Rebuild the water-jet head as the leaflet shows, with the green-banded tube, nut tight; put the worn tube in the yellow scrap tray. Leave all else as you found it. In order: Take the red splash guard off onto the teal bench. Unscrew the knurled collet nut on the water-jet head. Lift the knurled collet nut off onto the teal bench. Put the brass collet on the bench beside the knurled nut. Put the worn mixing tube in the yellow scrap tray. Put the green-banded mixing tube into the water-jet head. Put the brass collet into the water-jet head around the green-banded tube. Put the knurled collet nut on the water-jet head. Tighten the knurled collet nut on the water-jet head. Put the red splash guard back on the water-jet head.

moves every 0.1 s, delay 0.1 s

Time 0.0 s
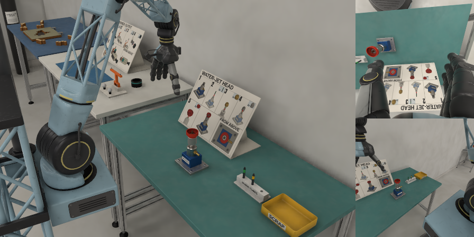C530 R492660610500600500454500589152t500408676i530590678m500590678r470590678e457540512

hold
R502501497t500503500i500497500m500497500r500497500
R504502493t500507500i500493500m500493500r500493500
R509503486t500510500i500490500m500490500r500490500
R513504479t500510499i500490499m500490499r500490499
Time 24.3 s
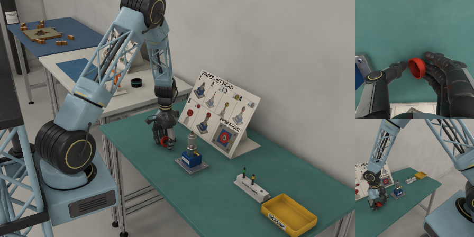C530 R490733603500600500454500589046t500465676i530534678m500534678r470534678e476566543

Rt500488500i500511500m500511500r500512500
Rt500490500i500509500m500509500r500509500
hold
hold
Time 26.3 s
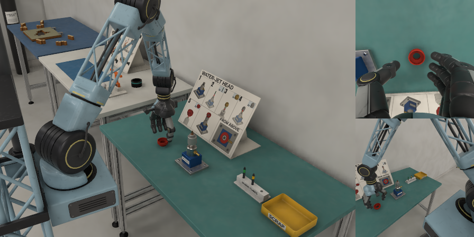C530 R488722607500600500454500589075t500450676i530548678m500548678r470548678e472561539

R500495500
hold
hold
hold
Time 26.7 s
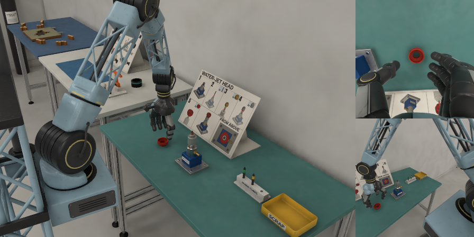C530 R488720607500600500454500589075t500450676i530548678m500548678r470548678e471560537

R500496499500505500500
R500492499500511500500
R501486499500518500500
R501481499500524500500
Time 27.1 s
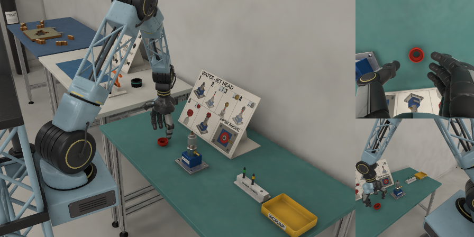C530 R488717607500600500468500595075t500450676i530548678m500548678r470548678e469558537

R501476498500530500500
R500473498500535500500
R501472498500537500500
R502472497500537500500
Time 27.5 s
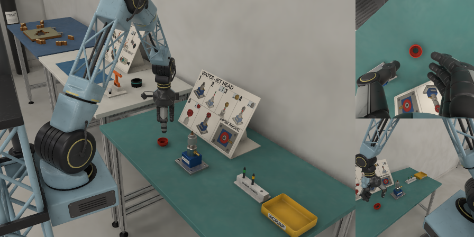C530 R489706606500600500516500599075t500450676i530548678m500548678r470548678e460552533

R502472496500537500500
R503471494499537500500
R505472493499537501500
R506475492500537501500
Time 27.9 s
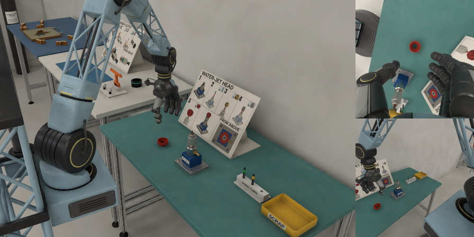C530 R490694604500600500565500576075t500450676i530548678m500548678r470548678e452546528

R509477490500537500500
R510479487499537500500
R512481484499537500500
R515484482500537500500
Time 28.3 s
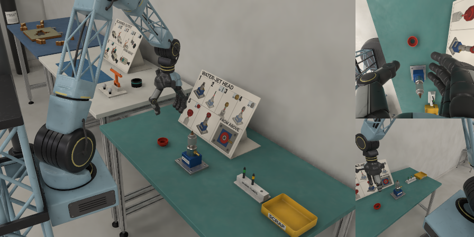C530 R494686599500600500595500532075t500450676i530548678m500548678r470548678e446542524

R515487480500537500500
R516490480500537500500
R517493479499537500500
R518496478499537500500
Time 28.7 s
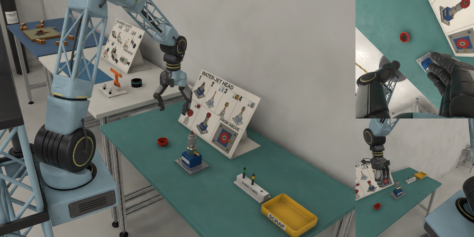C530 R501681590500600501597500478075t500450676i530548678m500548678r470548678e444540520

R517498478499537500500
R517499479500537500500
R517499478500537500500
R517501477499537499500
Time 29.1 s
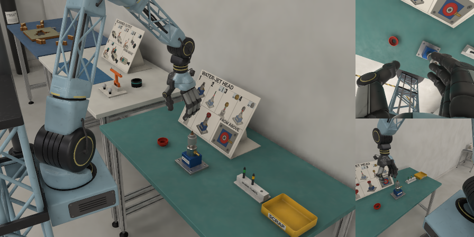C530 R508680581500600501572501430075t500450676i530548678m500548678r470548678e443539518

R516502477499537500500
R517503478500537500500
R518505477500537500500
R516508478499536499500
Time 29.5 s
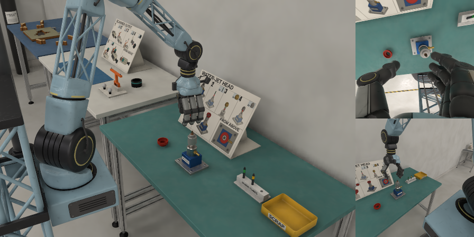C530 R514681573500600501532501405075t500450676i530548678m500548678r470548678e443539518

R511511483499532499500e499504511
R507513489500526500500
R504511494500518500500
R502508497500511500500
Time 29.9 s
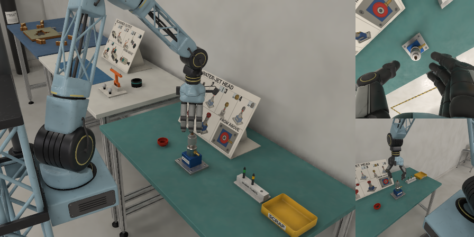C530 R518686567500600500489500401075t500450676i530548678m500548678r470548678e443540521

R500504499500505499500
hold
R500500500499500500500
hold
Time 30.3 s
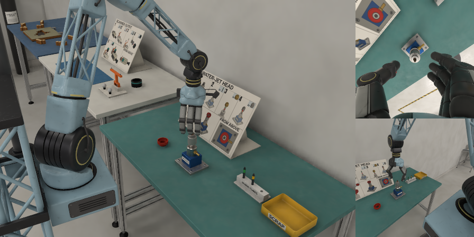C530 R518688566500600500482500402075t500450676i530548678m500548678r470548678e443541523

hold
Ri500501500r500501500
Rt500494502i500511501m500506501r500511501
Rt500481504i500531501m500520503r500532501
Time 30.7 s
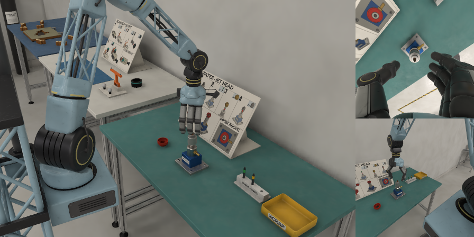C530 R518688566500600500482500402075t500450676i530549678m500548678r470549678e443541524

Rt500467502i500551494m500528502r500551494
Rt500468499i500554484m500534498r500554484
Rt500474496i500539482m500524497r500539482
Rt500487497i500519488r500520488
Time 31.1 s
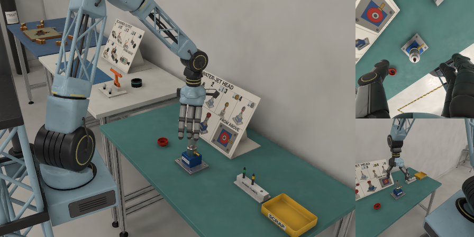C530 R518688566500600500482500402150t500413678i530611667m500587679r470611667e443541524

Rt500494498i500511492r500511492
Ri500507495r500508494
Rt500501500i500507495m500498500
R500501500t500504500m500495500
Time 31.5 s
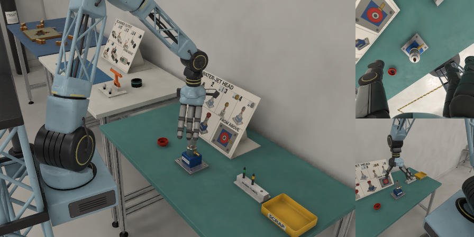C530 R518688566500600500482500402152t500409676i530624658m500590678r470624657e443541524

R500503500t500508500i500501499m500492500
R500506499t500509500m500491500
R499508499t500510499m500490499
R499510499t500509499m500490499
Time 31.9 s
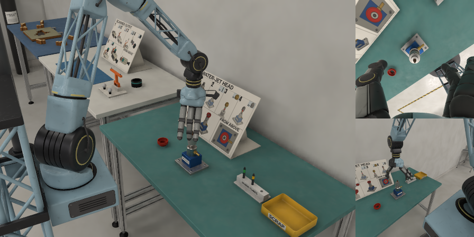C530 R518690566500600499482500402135t500419676i530624657m500578679r470625657e444542525

R499511500t500507499m500490499
R500512500t500506500m500490500
R500513500t500506500m500490500
R500513500t500507500m500489500
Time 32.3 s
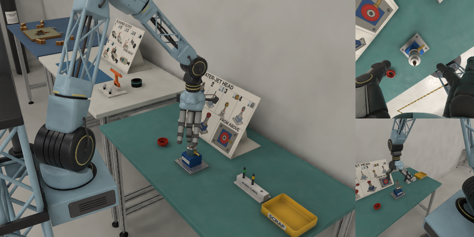C530 R518695566500600499482499402114t500427676i530624657m500565678r470625657e446544528

R501513500t500508500m500489500
R500512500t500508500m500489500
R500512499t500509500m500489500
R500512500t500509500m500488500
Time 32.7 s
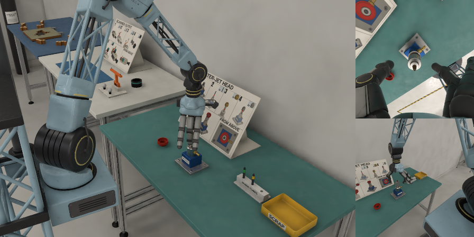C530 R518700566500600499482499402095t500435676i530624657m500553678r470625657e448546530

R500512500t500509500m500488500
R500511500t500509500m500488500
R500509500t500509500m500489500
R500506500t500509500m500495500
